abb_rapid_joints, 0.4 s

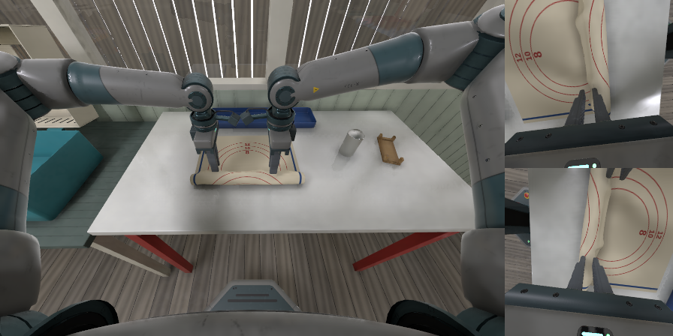R joints 110 25 -107 117 -77 75 -3, 502 -69 914, 0 0 -100, 100 1 0, 18. L joints 103 34 -102 116 97 -81 -9, 530 130 891, 0 0 -100, -100 -2 0, 18. Torso joints 611. Base. Head 0 49. Camera 134 0 1333, 66 0 -75, 0 -100 0
T_ROB_R: MoveAbsJ [110.2,25.2,-107.0,116.9,-77.2,74.9,-3.1], vmax, fine, tool0;
T_ROB_R: g_MoveTo 17.9;
T_ROB_L: MoveAbsJ [102.7,33.8,-102.3,115.7,97.1,-81.1,-8.8], vmax, fine, tool0;
T_ROB_L: g_MoveTo 17.6;
Set_torso [610.6];
Set_base [0.0,0.0,0.0];
Set_head [0.0,48.7];

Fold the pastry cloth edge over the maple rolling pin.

T_ROB_R: MoveAbsJ [110.0,20.3,-106.2,114.2,-76.3,74.5,-1.0], vmax, fine, tool0;
T_ROB_L: MoveAbsJ [102.8,33.8,-102.3,115.7,97.2,-81.1,-8.8], vmax, fine, tool0;
T_ROB_L: g_MoveTo 17.7;
Set_torso [609.4];
